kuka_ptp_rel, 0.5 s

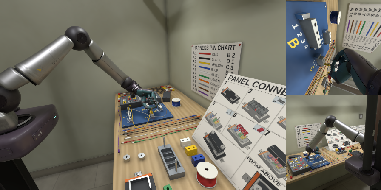R joints -32 62 5 77 -80 68 68, 614 152 69, 0 -82 -57, 100 0 0, 0, tips 19 38 107, 20 54 108, 7 45 63, -11 43 55, -22 42 50. Torso joints 663. Base. Camera 482 -495 405, 13 93 -35, 98 -18 -12

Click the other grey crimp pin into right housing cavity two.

PTP_REL {A1 -0.64, A2 1.47, A3 -0.23, A4 -0.83, A5 0.00, A6 0.18, A7 0.86}
SET_thumb({thumb_x -1.0, thumb_y 3.6, thumb_z -1.8})
SET_index({index_x 1.2, index_y -4.3, index_z -2.5})
